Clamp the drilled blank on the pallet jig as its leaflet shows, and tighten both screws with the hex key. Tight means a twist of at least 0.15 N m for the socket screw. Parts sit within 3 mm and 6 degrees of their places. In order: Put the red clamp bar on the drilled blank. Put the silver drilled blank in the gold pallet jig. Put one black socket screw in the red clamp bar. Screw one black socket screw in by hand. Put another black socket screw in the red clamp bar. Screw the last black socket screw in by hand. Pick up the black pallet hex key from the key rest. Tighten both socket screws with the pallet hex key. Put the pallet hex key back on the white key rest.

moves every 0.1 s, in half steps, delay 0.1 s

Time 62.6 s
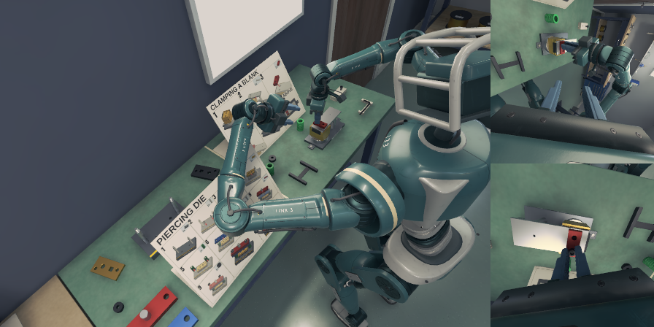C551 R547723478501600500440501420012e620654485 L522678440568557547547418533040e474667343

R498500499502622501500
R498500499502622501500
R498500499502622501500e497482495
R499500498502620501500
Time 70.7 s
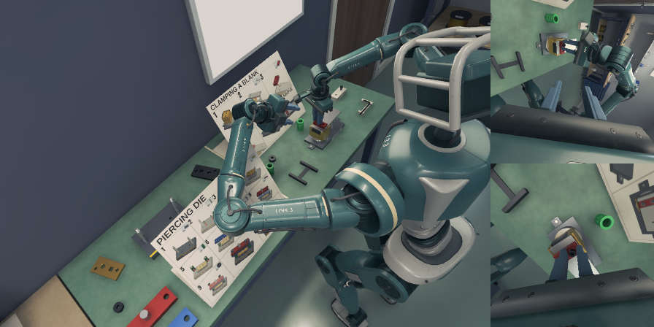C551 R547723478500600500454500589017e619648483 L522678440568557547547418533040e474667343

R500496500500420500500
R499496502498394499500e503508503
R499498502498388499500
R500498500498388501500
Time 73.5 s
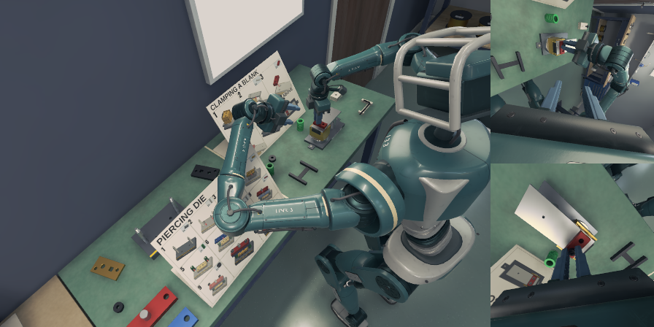C551 R547723478500600500502500400012e621657486 L522678440568557547547418533040e474667343

R500500500500612500500
R500500500500614500500
R500500500502612501500
R498500499502614499500e495482494
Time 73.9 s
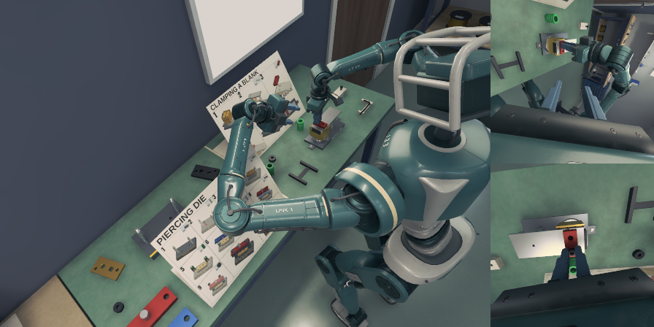C551 R547723478500600500429500430012e621655485 L522678440568557547547418533040e474667343

R498500499501614498500
R499500498500612500500
R499500498502612501500
R499498498502612501500
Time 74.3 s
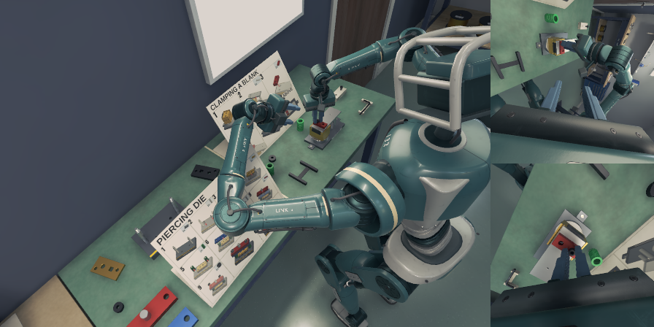C551 R547723478500600500401500514012e620652484 L522678440568557547547418533040e474667343

R498498499502612501500
R498498499500612500500e496480493
R498498499500610500500
R498498499502578501500
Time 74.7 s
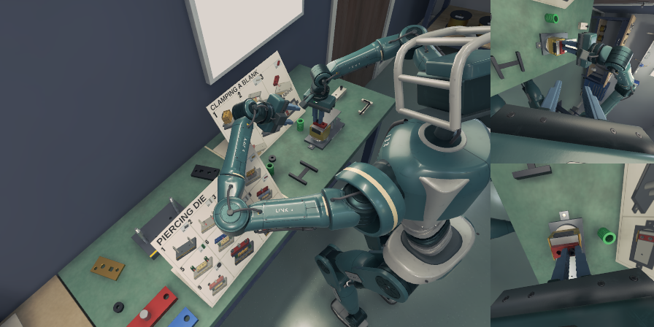C551 R547723478501600500433501575012e619648483 L522678440568557547547418533040e474667343

R498498499502534501500
hold
hold
R498498499499500502505
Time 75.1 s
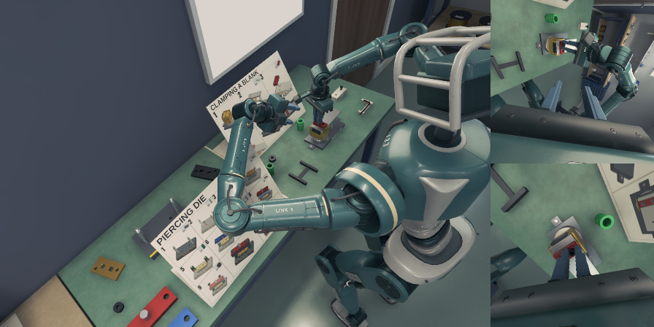C551 R547723478501600500454500589012e619647483 L522678440568557547547418533040e474667343

hold
hold
hold
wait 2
R500480500
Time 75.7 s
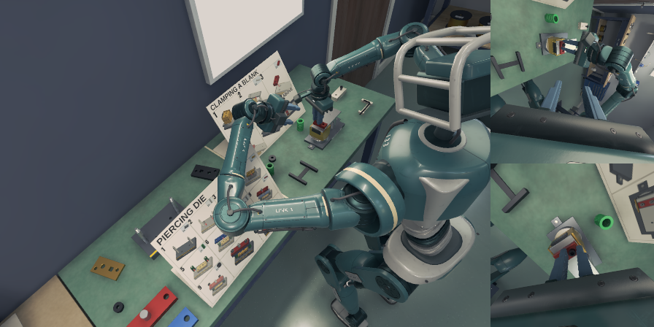C551 R547723478500600500454500589017e619647483 L522678440568557547547418533040e474667343

R501458502500496500500
R505444512500480500500
R512450524500462500500
R519468537498442499500
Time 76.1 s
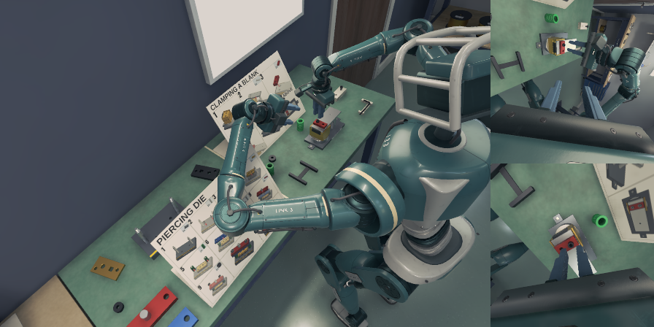C551 R548713480500600500442500582017e622644483 L522678440568557547547418533040e474667343

R523488544498426499500
R527500551500414500500
R528502554500406500500
R529502556500402500500
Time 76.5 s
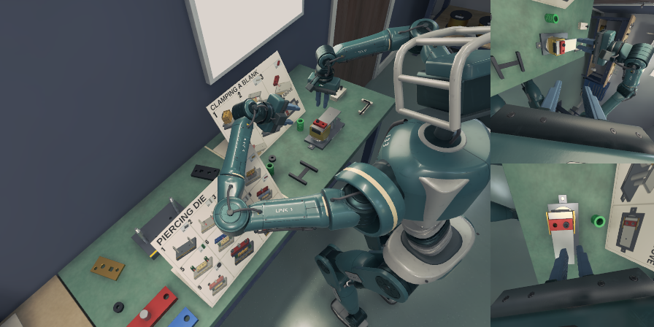C551 R554711490500600500406500535017e628648486 L522678440568557547547418533040e474667343

R529500558500400500500
R531500557500400500500
R529500556500402500500
R531500557498402499500
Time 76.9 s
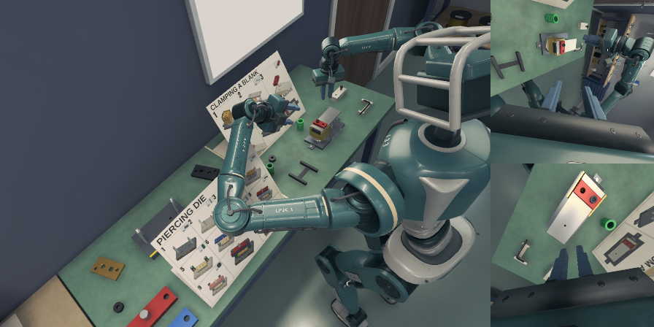C551 R560711502500600500406500465017e633652488 L522678440568557547547418533040e474667343

R529500556498402499500e515510504
R529500556500400500500e518508503
R529500556500400500500e513512504
R529500558500402500500e512512503
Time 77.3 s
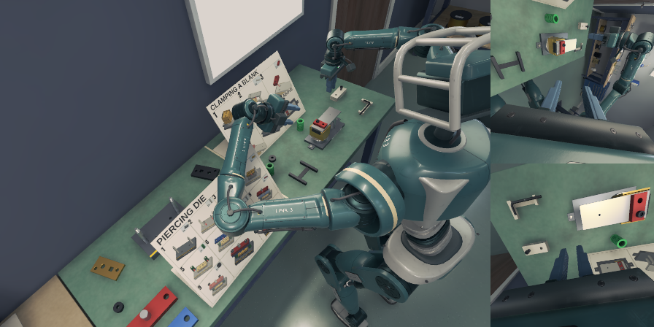C551 R566711514500600500451500413017e637654489 L522678440568557547547418533040e474667343

R529502558500402500500e510512503
R529502556499402502500e505510504
R530508555498400499503
R527518551500400500500
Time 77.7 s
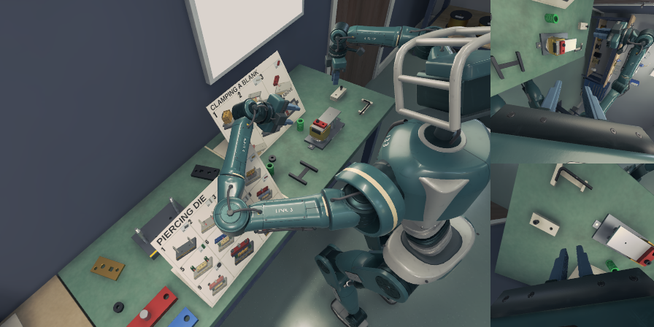C551 R573712526500600500520500402018e638657489 L522678440568557547547418533040e474667343

R524530547500400500505
R524538547500400500500
R523540544498402499503
R523540544498402499500
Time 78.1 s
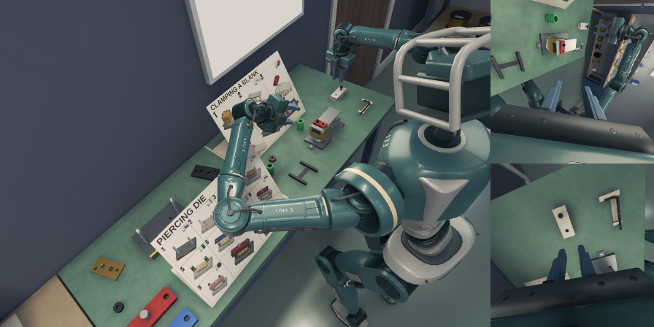C551 R578719536500600500579500439026e637662490 L522678440568557547547418533040e474667343

R523540542499402502500
R521538542499408502500
R519532537500420500503
R514528529500432500500
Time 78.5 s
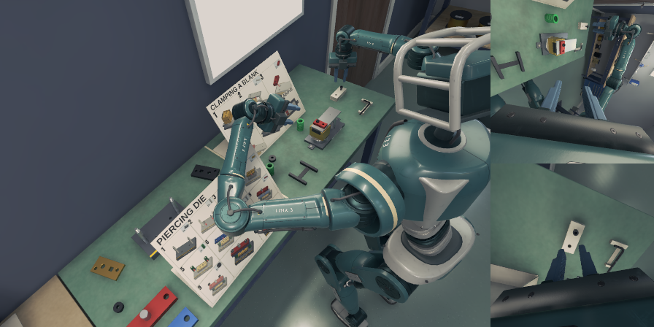C551 R583728545500600500600500505029e633668490 L522678440568557547547418533040e474667343

R512522524500446500500
R510516517500460500500
R507510512502472501500
R502506507502484501500
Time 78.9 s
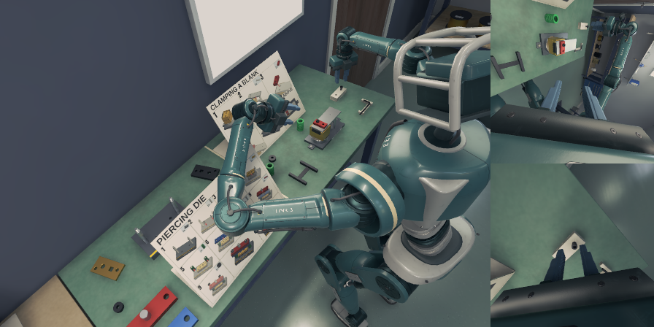C551 R584731548500600500595500530029e631670489 L522678440568557547547418533040e474667343

hold
hold
R500500500
R501502498500500500495
R504516493
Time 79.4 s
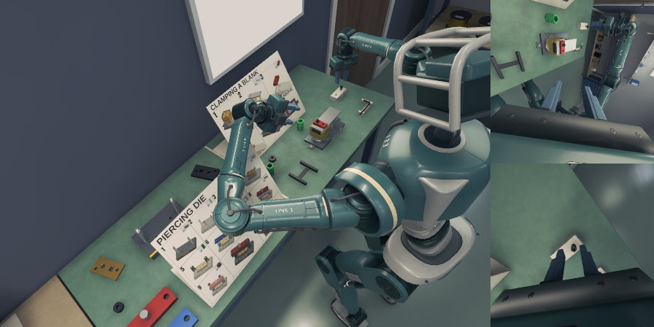C551 R584731549500600500594500533029e631671489 L522678440568557547547418533040e474667343

R506532487
R507540492
R501536496
R501522498
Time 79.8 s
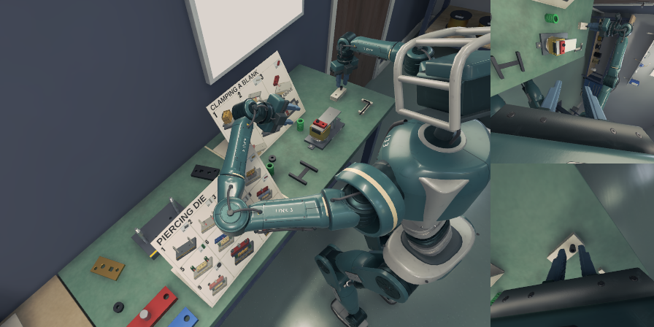C551 R585737547500600500594500533024e633674490 L522678440568557547547418533040e474667343

hold
hold
hold
R499500502500502500476
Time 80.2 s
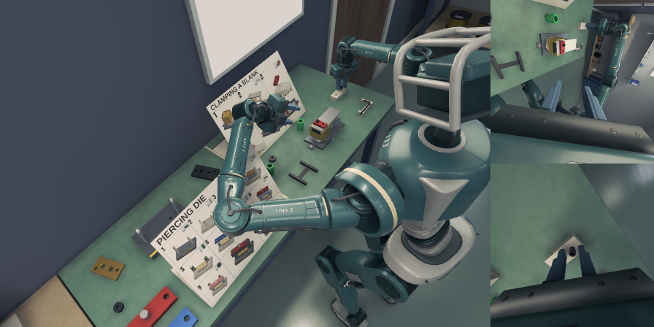C551 R585739547500600500594500533024e633674490 L522678440568557547547418533040e474667343

hold
hold
hold
R501496498
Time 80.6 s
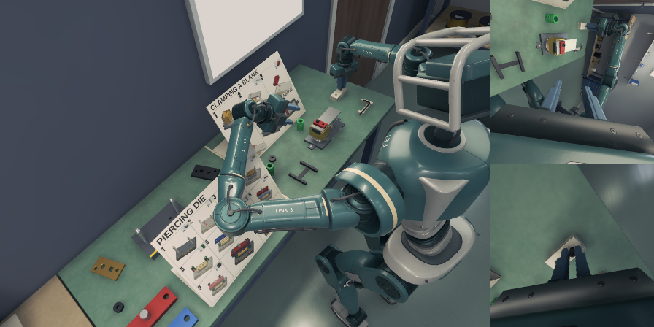C551 R585739547500600500595500532012e633674490 L522678440568557547547418533040e474667343

R501480498
R500460500500498500500
R497444495500496500500
R494436484500492500500
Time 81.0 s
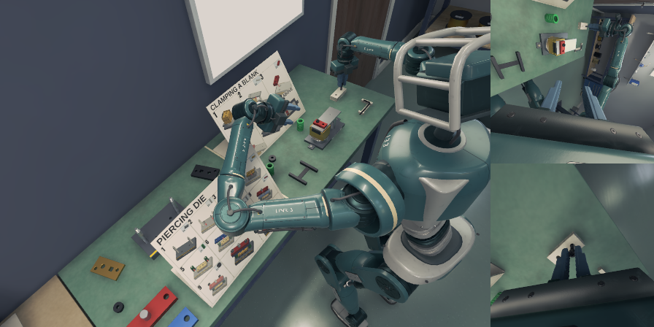C551 R585732546500600500594500533012e635671490 L522678440568557547547418533040e474667343

R485430466500484500500
R477430450498474499500
R472430438498468499500e519454499
R470430431498466499500e518456497
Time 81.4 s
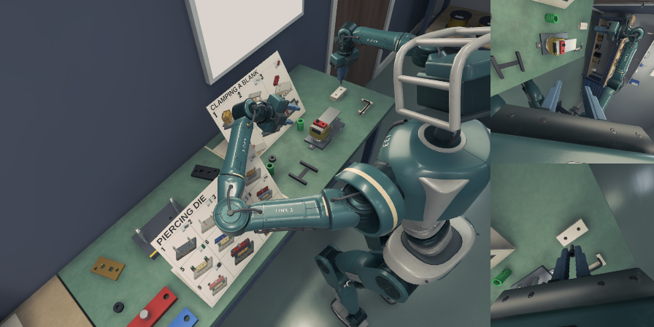C551 R581717537500600501587500549012e640662490 L522678440568557547547418533040e474667343

R466440423498466499500
R462456416498464499500
R459476411498462499500
R456490406498462499500
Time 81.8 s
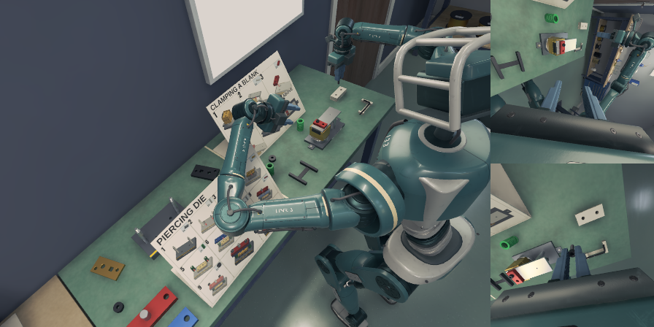C551 R572708517501600500569499572012e641657490 L522678440568557546547418533040e474667343

R455496404498462499500
R457500404499462502500
R457500404499462502500
R457500404498464499500
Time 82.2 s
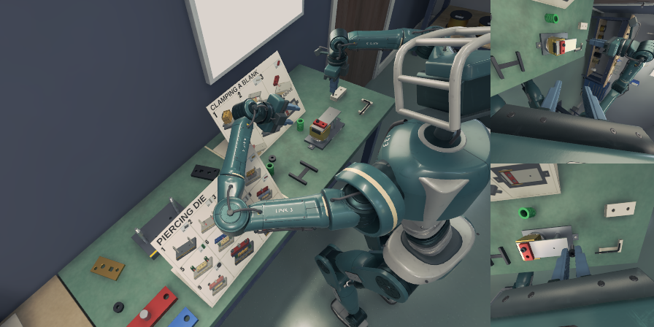C551 R564707500500600501550499587012e638656489 L522678440568557547547418533040e474667343

R457500404498464499500e462490493
R458502407498462499500
R461504414500464500500
R466512423500470500500
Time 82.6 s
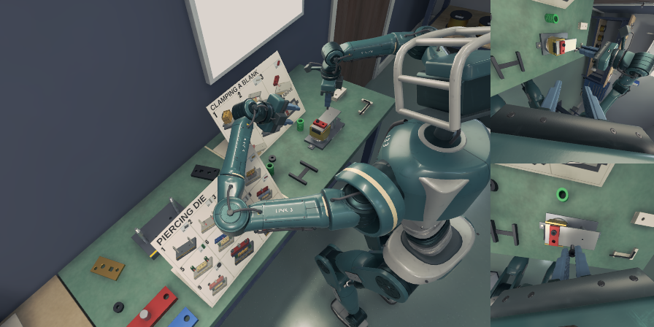C551 R555708480501600500525499597012e629655488 L522678440568557547547418533040e474667343

R477524450498482501500
R490530476498492501500
R497522495
R500510500
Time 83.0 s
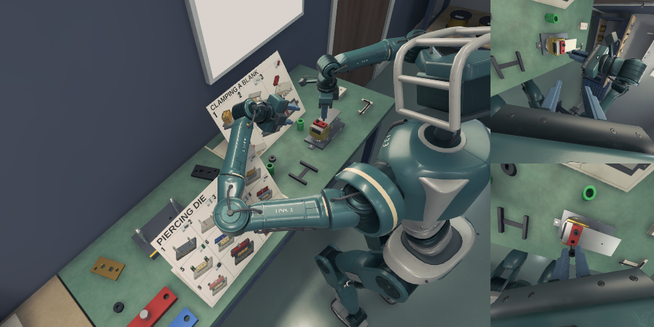C551 R552713473500600500517500599012e626657487 L522678440568557547547418533040e474667343

hold
R500500500
R500500500
R500508500500498500500
R501516502
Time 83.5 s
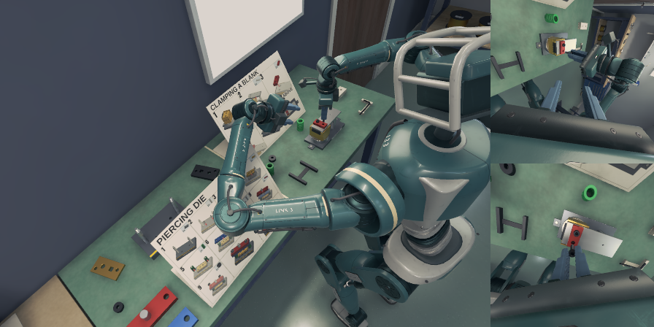C551 R552713473500600500516500599012e626657487 L522678440568557547547418533040e474667343

hold
R500504500
hold
hold
